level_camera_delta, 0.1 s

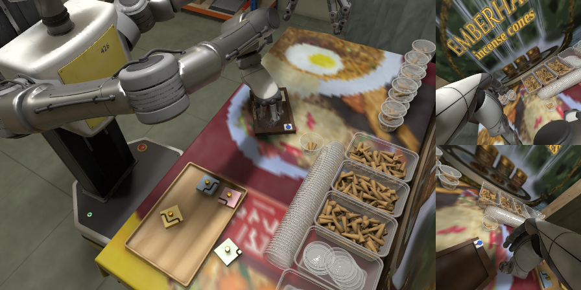R 81 662 623, -2 100 -4, 49 -3 -87, 30, tips 15 28 134, 26 73 136, 6 74 135, -11 43 71. L 182 430 693, 0 100 0, -89 0 45, 104, tips 9 10 133, 25 -112 135, 7 -113 135, -11 -113 131. Camera 754, -6 78 62, 100 8 0

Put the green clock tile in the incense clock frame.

R486500454500517500499t500500500i500500500m500500501r500500500 L500500500500500500500
